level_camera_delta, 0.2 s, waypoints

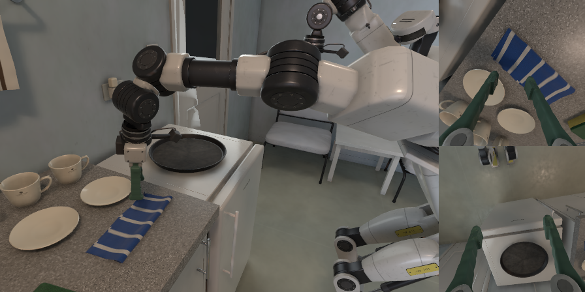R 297 232 856, 0 100 0, -41 0 -91, 124. L -205 410 564, -14 98 15, 20 17 -96, 55. Camera 1412, 2 45 89, 100 -4 0

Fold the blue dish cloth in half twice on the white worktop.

R500500500 L500497478490533506500
